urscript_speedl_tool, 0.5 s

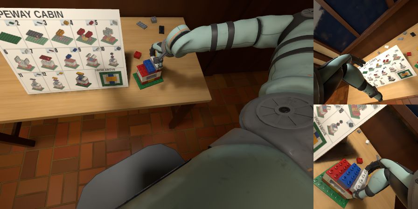R 46 463 418, -3 100 -2, -43 0 90, 59, tips 12 2 105, 18 72 105, 4 73 105. L -186 91 248, 0 100 0, 49 0 -87, 81, tips 13 10 103, 18 -89 104, 3 -90 105. Base. Head -30 55. Camera 1269, 10 91 41, 99 -11 0

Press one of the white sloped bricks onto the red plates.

speedl(in_tool([0.005, 0.000, 0.013, -0.01, 0.02, 0.00]), a=5) # right
rq_move(116) # right
set_thumb([0.000, 0.000, 0.000]) # right
set_index([0.000, 0.000, 0.000]) # right
set_middle([0.000, 0.000, 0.000]) # right
speedl(in_tool([0.000, 0.000, 0.000, 0.00, 0.00, 0.00]), a=5) # left
rq_move(0) # left
set_thumb([0.000, 0.000, 0.000]) # left
set_index([0.000, 0.000, 0.000]) # left
set_middle([0.000, 0.000, 0.000]) # left
set_base([0.000, 0.000, 0.000])
set_head([0.00, 0.00])
